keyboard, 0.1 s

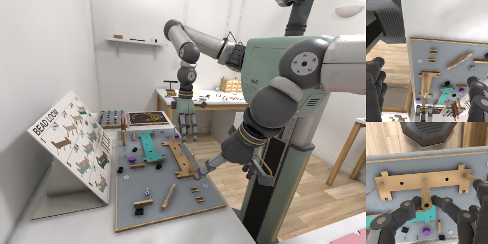R 28 313 686, 3 100 -6, 32 -6 -94, 11, tips 0 -16 144, 23 78 145, 0 12 146, -23 77 145. L 136 287 389, -13 91 39, -95 0 -32, 126, tips 0 76 145, 23 -74 147, 0 -74 147, -23 -74 147. Camera 456, 3 37 93, 100 -9 0

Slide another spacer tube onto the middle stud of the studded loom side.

R> f8 x11
